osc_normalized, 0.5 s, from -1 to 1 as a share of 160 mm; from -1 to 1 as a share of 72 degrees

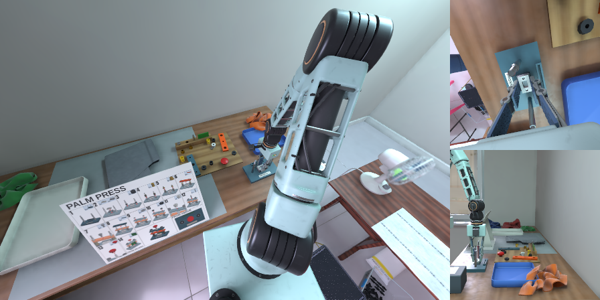R 388 -170 53, 0 0 -100, 98 20 0, 26. Base. Camera -5 119 736, 62 -13 -78, -21 -98 0

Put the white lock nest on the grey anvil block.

[0.000, 0.000, 0.000, 0.000, 0.000, 0.000, 0.41, 0.000, 0.000, 0.000]
